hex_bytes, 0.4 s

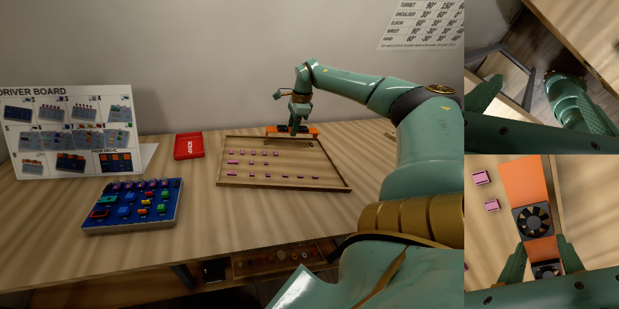R 246 330 553, 0 100 0, 6 0 100, 43. L -490 176 -37, 0 100 0, 79 0 61, 110. Base. Head -38 40. Camera 413, 0 64 77, 100 0 0

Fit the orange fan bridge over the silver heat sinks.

7FC7FF7C1800800800B2D800800800800800800000800800800800800
